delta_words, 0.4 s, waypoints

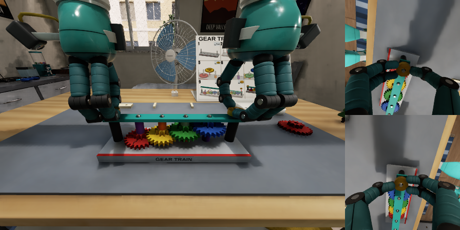R 115 88 185, 0 100 0, 17 0 -99, 20, tips 0 -23 129, 12 15 131, -12 14 130. L -109 90 187, 0 100 0, -20 0 98, 20, tips 0 22 129, 12 -15 131, -12 -16 131. Base. Head 0 26. Camera 168, 0 44 90, 100 0 0

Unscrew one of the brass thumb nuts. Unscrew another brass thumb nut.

R right 1 down 1 away 2 ccw 55 close 15t500508496i500492496m500494497 L away 1 ccw 55 close 15t500493497i500507497m500507496 B500500500 E501500
